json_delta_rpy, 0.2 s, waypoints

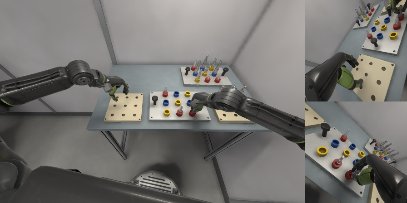R 469 -139 76, 0 0 -100, 95 30 0, 4, tips 15 38 125, 24 57 125, 6 57 125, -10 43 56, -22 42 51. L 448 245 127, 1 -1 -100, -90 43 -1, 46, tips 15 -16 124, 23 -78 126, 7 -77 125, -10 -41 66, -21 -39 59. Base. Camera 98 15 550, 62 11 -77, 18 -98 0

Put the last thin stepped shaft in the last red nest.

{"right": {"position": {"x": 0.1, "y": 0.1, "z": 0.0}, "rotation": {"roll": 0.0, "pitch": 0.1, "yaw": 0.0}, "grip": 0.00, "thumb": {"thumb_x": 0.5, "thumb_y": 2.0, "thumb_z": -0.5}, "index": {"index_x": -0.5, "index_y": -1.5, "index_z": 0.0}, "middle": {"middle_x": 0.0, "middle_y": -0.5, "middle_z": 0.5}, "ring": {"ring_x": 0.3, "ring_y": -0.5, "ring_z": 0.6}, "little": {"little_x": 0.3, "little_y": 0.0, "little_z": 0.0}}, "left": {"position": {"x": 0.1, "y": 0.0, "z": 0.0}, "thumb": {"thumb_x": -0.3, "thumb_y": 0.7, "thumb_z": 0.5}, "index": {"index_x": 0.0, "index_y": -0.6, "index_z": -0.1}, "middle": {"middle_x": 0.0, "middle_y": -0.7, "middle_z": -0.1}, "ring": {"ring_x": 0.0, "ring_y": 0.0, "ring_z": 0.2}, "little": {"little_x": -0.1, "little_y": -0.1, "little_z": -0.3}}, "base": {"forward": 0.1, "left": 0.0, "turn_left": 0.0}}
